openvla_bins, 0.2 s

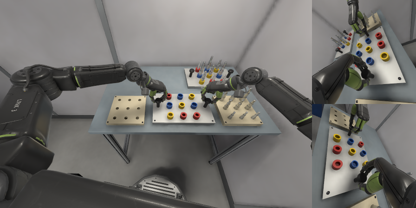R 283 -21 622, 0 64 77, -80 -47 38, 27, tips 14 25 124, 24 67 125, 6 66 125, -10 40 61, -21 41 55. L 12 -22 623, 0 63 77, -94 26 -21, 27, tips 15 -25 124, 24 -67 125, 6 -67 125, -10 -40 59, -21 -40 54. Base. Camera 550, 0 -63 -77

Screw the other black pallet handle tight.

128 128 128 128 165 172 31 128 125 129 128 130 129 128 129 128 128 128 127 128 128 127 128 128 128 128 165 172 32 128 128 128 128 129 128 128 128 128 128 128 127 128 127 127 128 128 128
